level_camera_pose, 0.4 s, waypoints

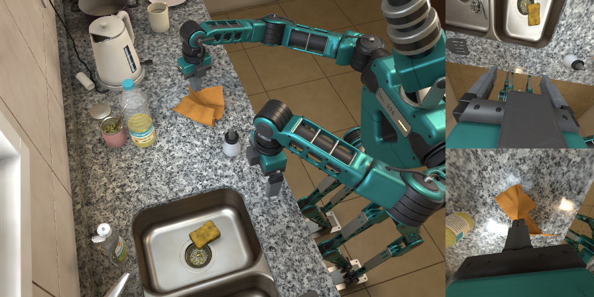R -97 912 887, -3 100 -1, 83 3 55, 2. L 94 793 479, 0 100 0, -29 0 96, 94. Camera 1929, -1 82 57, 100 1 0
R476728472497600499583503555002 L523698370500600500471500596094

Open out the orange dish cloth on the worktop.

R477695481487599506553502585000 L524698370
